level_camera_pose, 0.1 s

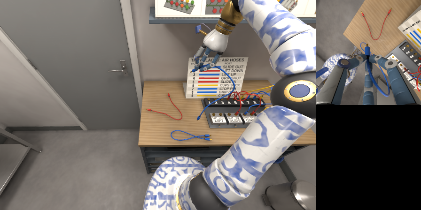R 186 318 485, -26 96 0, 94 26 21, 6, tips 0 -14 149, 8 6 147, -8 6 147. Base. Head 0 50. Camera 735, 0 77 64, 100 0 0
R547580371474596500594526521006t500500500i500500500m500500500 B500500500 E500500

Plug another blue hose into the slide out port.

R547580371478598497589521541000t500502499i497498499m501499499
